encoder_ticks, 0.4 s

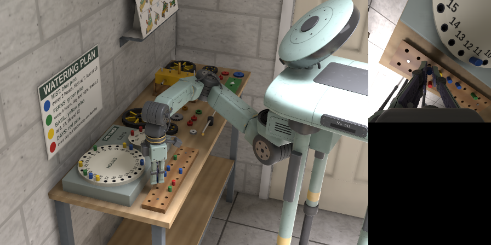R joints 23 102 -74 120 -71 97 -129, 528 253 63, 0 0 -100, 76 -65 0, 10. Torso joints 597. Base. Camera -244 1309 1045, 46 -73 -51, -84 -54 2
2305,3212,1209,3417,1239,3155,582,10,597,0,0,2048

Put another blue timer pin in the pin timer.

2214,3254,1215,3230,1251,3206,502,0,597,0,0,2048
